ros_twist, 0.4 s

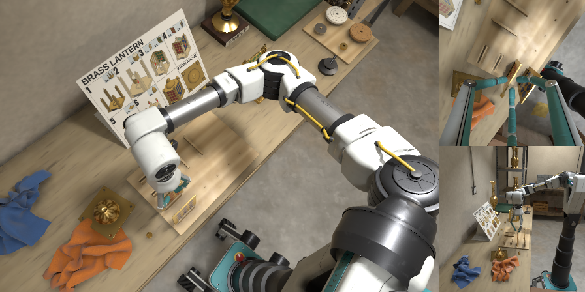R 419 -17 931, -3 0 -100, -99 11 3, 23, tips 0 -18 200, 16 9 199, -15 9 199. Base. Camera 243 101 1808, 16 -34 -93, -80 -60 9

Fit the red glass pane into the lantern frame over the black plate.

twist: {linear: {x: 0.000, y: 0.000, z: -0.040}, angular: {x: 0.00, y: 0.01, z: -0.01}}
gripper: {position: 0.023}
thumb: {thumb_x: 0.000, thumb_y: 0.000, thumb_z: 0.000}
index: {index_x: 0.000, index_y: 0.000, index_z: 0.000}
middle: {middle_x: 0.000, middle_y: 0.000, middle_z: 0.000}
cmd_vel: {linear: {x: 0.000, y: 0.000}, angular: {z: 0.000}}
